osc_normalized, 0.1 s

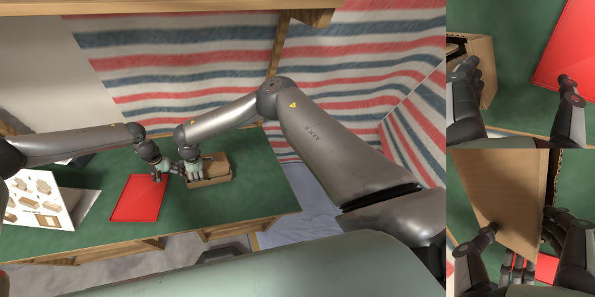R 542 52 849, 23 1 -97, -97 -5 -23, 71, tips 0 -46 145, 23 43 147, 0 43 146, -23 43 146. L 543 190 824, 0 -11 -99, -3 99 -11, 126, tips 0 73 145, 23 -72 147, 0 -72 147, -23 -72 147. Base. Head -10 50. Camera 129 -11 1488, 63 -11 -77, -17 -99 0

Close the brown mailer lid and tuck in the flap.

[-0.002, -0.001, -0.001, -0.012, 0.013, 0.001, -0.07, 0.000, 0.007, -0.002, 0.000, 0.000, 0.000, 0.000, 0.000, 0.000, 0.000, 0.000, 0.000, 0.000, 0.000, 0.000, 0.000, 0.000, 0.000, -0.97, 0.000, 0.000, 0.000, 0.000, 0.000, 0.000, 0.000, 0.000, 0.000, 0.000, 0.000, 0.000, 0.000, 0.000, 0.000, 0.000, 0.000]
